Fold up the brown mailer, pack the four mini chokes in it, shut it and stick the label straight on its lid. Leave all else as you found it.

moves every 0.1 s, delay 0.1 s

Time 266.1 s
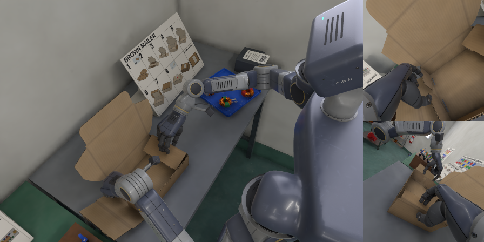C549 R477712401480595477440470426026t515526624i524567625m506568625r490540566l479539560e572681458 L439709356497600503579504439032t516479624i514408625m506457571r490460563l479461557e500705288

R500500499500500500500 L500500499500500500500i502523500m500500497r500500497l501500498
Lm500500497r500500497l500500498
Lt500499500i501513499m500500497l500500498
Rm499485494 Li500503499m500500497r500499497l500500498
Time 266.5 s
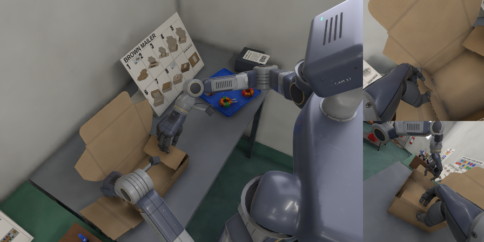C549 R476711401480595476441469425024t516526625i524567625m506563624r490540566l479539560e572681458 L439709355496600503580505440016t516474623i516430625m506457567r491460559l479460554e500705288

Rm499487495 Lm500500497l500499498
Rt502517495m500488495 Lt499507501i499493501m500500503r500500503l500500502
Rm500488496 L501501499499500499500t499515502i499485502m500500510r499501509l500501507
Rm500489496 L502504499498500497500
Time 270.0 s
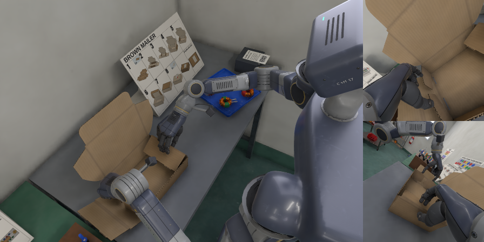C549 R476712401479595476441468426024t514528624i524567625m506567625r490540566l479539560e572682458 L437708354498600501579502439043t515491626i514409626m506456572r490460563l479461557e498704288

Rt501499500 Lt500500499i501508500m500500497
Rm500499501 Li501509500m500500497r500500497
R500505500502501498500 L502509498t500494499i501516500m500500497r500499497l500499498
R500507499503503497500 L502510498t501487498i502523499m500500497
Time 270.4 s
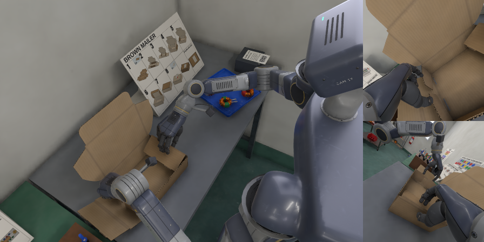C549 R476712401480595476441469426026t515527624i524567625m506568625r490540566l479539560e572682458 L437709354497600501579503439041t515488625i514409625m506456568r490460560l479461554e498704288

R500508499504503496500 L502510497t500491499i501518500m500500497r500499498l500499498
R500509500504501496500 L503511497t500509500i501504500m500500499r499500500l500500501
R501510500504500496500 Lt499516500i501501500m500499507r500501505l500501505
R500500499500500500500m500496500 L499500499500500500500t500515500i502502500
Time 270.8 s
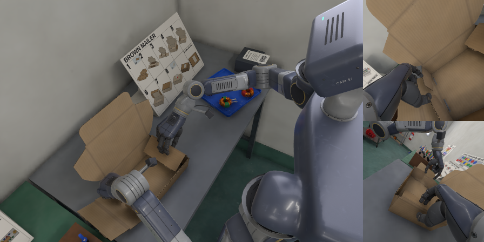C549 R476713401482596480438473426027t515526624i524567625m507570626r490540566l479539560e570680459 L437709354496600502579504439033t515481624i514409625m507456565r490459559l479460553e499704288

Ri500500501 Lt501517500i502504501m500500506
Rm500496500 L500500500t500506500m500500504r500500502l500500502
Rt500502500m499497499 Lt500501500r500500502l500500502
Li500501500r500500502
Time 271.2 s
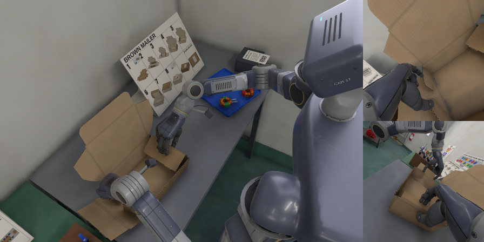C549 R476713400481596479439472426028t515525624i524567626m507568626r490540566l479539560e571681459 L437709354496600502579505439048t515497624i516411626m507456574r490460564l479461558e499705288

Rt500503500 Lr500500502
R500506502502501497500m500497499 L502505499498500498500
R500513503504502494500 L504510498497501496500
R500513503504502494500t501503500 L505512498497501496500i500503500
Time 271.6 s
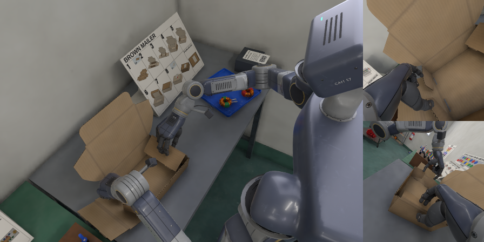C549 R476713400483597481438475426027t515525625i524567626m506568625r490540566l479539560e569679459 L437709354497600501579504439048t515496624i515409625m507456575r490460566l479461559e499704288

Rt501503500i500500499m500496500
Li501508501
L500511500497500496500i502509502
R501511503m500495501 Li502510502
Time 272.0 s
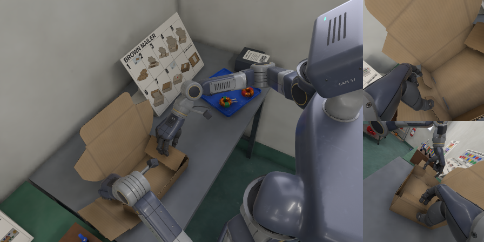C549 R476714400485597483436477426028t515526625i524568625m507569625r490540566l479539560e568679459 L438709353497600501579504438049t515495624i513406624m507456575r490460566l479461559e499704288

Rt501503499 Li503511502
Rm499494501 Li503511502
Rt501503499i500499500 L502511499496500494500i503512501
R501509502m499492500 L502510498493500491500i503513501
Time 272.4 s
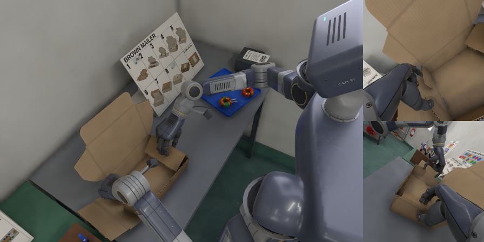C549 R476714400485597483437477426028t515526624i524568625m506570626r490540566l479539560e569679459 L438709353497600501579503438049t515495624i514407625m507456575r490460566l479461559e499704289

R500508502 L502510498491500489500i502514501
Ri499498500m500491499 L503510499491500488500i502516501
Rt501504499 L504511498491500488500i502517501
L504511497491500488500i502518501
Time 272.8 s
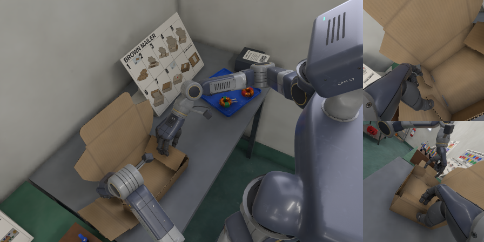C549 R476714400485597483437477426028t515525624i523567625m507569626r490540566l479539560e568679459 L438707354507600494578491439050t515495624i515405625m507456575r490460566l479461559e492700290

Rm499491499 L504512497492500490500i502520501
R501507502 Li502522501
Rt500505500 L505514496i502523501
Ri501500500 Li502524501
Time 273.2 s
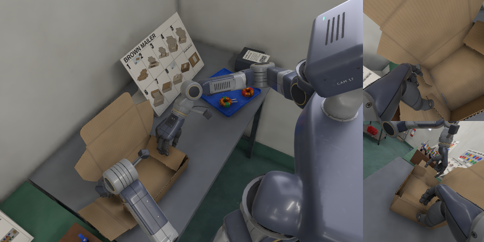C549 R476714400485597483437478426027t515525624i523567625m506568626r490540566l479539560e568679459 L439710353513599490578483439041t515495624i516422626m507456575r490460566l479461559e490699291

Rm500491498 Li500499500
R501507503t500506499 Li499487500
Li499485500
Rt500507499 Li499490500
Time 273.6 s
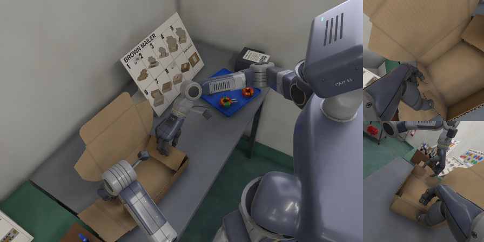C549 R476714400486598483437478426027t515525625i524567625m507568626r490540566l479539560e568678459 L440710352515598488577480440044t515495624i516416626m507456575r490460566l479461559e490698291

hold
Rt500507498 L500500501i499498500
Rm499491497
hold
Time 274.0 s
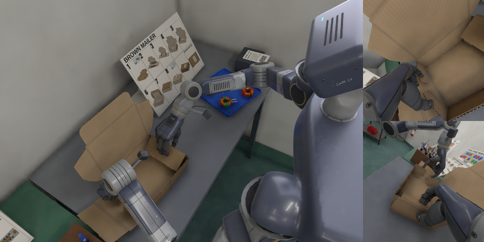C549 R476714400486598483436478426027t515525624i524567625m507568626r490540566l479539560e568678459 L439710353516598488577480440047t515495624i515411626m507456575r490460566l479461559e489698291

hold
hold
R502510502503501497500t500508498
R502512502504501496500i499501500
R502514503505501494500t500508499m499491498
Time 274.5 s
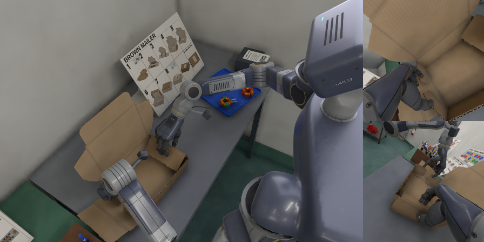C549 R476714400487598485436480426027t515526624i524567625m506568625r490540566l479539560e567677459 L440710352516598488577480440047t515495624i515411626m507456575r490460566l479461559e489698291

R502515504506501493500m499490498e490490503 L500500501
R502515504m499490499 L500500501
R502515504503501496500
Ri500499500m499489500
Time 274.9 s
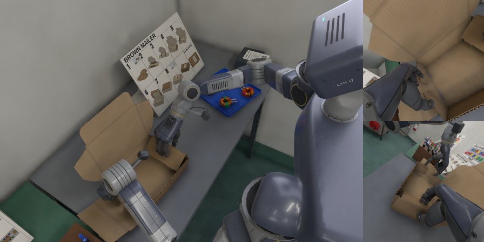C549 R476714400490599489435485425028t515525624i523568625m506568624r490540566l479539560e565674460 L440710352516598488577480440047t515495624i515411626m507456575r490460566l479461559e489698291

hold
Rt501509499
Rm499489501
Ri501499500 L500498501
R502514505t501510498m500489501 L500490501
R502512505 L501483501
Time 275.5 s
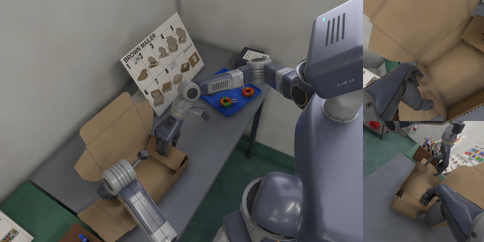C549 R476714400489599489436485425028t514525625i524567625m506568625r490540566l479539560e565674460 L440709352516598488577480440047t515495624i515411626m507456575r490460566l479461559e488697291

R501511504t502510498 L503482500502499503500
R501510504 L505485499505497507500
R502510504t501511497 L509491497507495510500
L512497496508494511500e527518490
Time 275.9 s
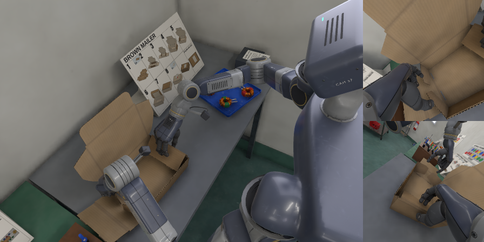C549 R476714400490599490436486425027t515525625i524567625m507567626r490540566l479539560e564674460 L441702352508599493580489441047t515495624i515411626m507456575r490460566l479461559e491699290

L512499496509494512500
R502510503 L511499496508494511500
Rt501511497m499490498 L507499498505496507500
Rt501512497
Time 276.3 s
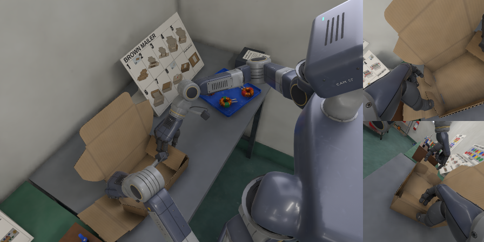C549 R476714400490599490435486425027t515525625i524567625m507567626r490540566l479539560e564674460 L445702351491599505585510449047t515495624i515411626m507456575r490460566l479461559e504707289

hold
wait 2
Rm499490498
Rt501512497 Lt500505500i501493498m499499504r500500501
Lt500517498i502481495m498488524r499498515l501501506
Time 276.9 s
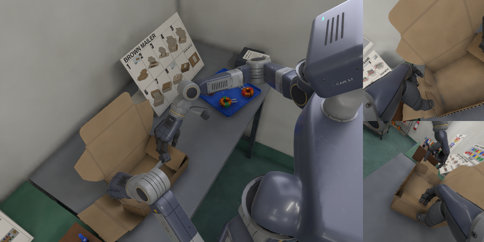C549 R476714400490599490435486425027t515525624i524567625m506568626r490540566l479539560e564674460 L445702351490599505585511449047t515496624i515411626m507456575r490460566l479461559e504707289

Rt501513497 Lt500530492i504471490m497455540r496476541l499495528
Lt500533485i505467484m498423530r494436545l495461545
Lt501524485m499425509r496412522l489422524
Rm499489498 Lt498513490i503487491l490423500
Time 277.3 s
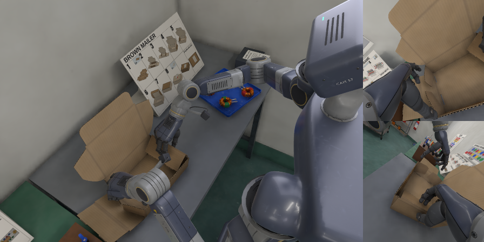C549 R476714400490599490435486425027t515526624i524567625m506568626r490540566l479539560e564674460 L445702351490599505585511449096t516526616i519378613m503400617r485422614l472445600e504707289

Lt500506494r503466489l499449479
Lt500502497r503491494l501486488
L501502500l501494493
L501511500
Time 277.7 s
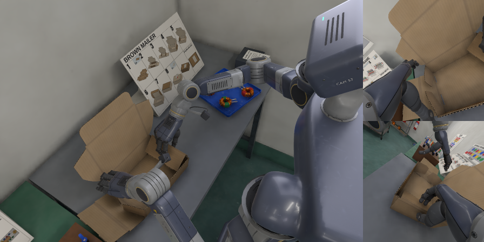C549 R476714400490599490436486425027t515526624i524567625m506568626r490540566l479539560e564674460 L445702351490599505585511449096t515536607i521370607m504370608r487370605l470379588e505707289

Rm499489497 L501521499
Rt501514497 L501525498
L501523498
Ri499500500 L501517500
